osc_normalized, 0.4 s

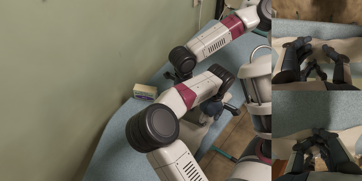R 555 -136 904, -9 -2 -100, 0 -100 2, 0, tips 0 -5 145, 23 -4 145, 0 7 149, -23 -4 145. L 459 -130 906, 9 -2 -100, 0 100 -2, 30, tips 0 25 144, 23 -23 146, 0 -23 146, -23 -19 146. Camera 191 434 1796, 49 -43 -76, -75 -65 -11

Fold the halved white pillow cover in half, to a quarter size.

[-0.001, 0.051, 0.112, 0.000, 0.000, 0.000, 0.26, 0.000, -0.197, 0.016, 0.000, 0.194, 0.004, 0.000, 0.180, 0.006, 0.000, 0.188, 0.005, 0.001, 0.037, 0.110, 0.000, 0.000, 0.000, 0.25, 0.000, 0.043, -0.002, 0.000, -0.051, -0.002, 0.000, -0.050, -0.002, 0.000, -0.071, -0.001]
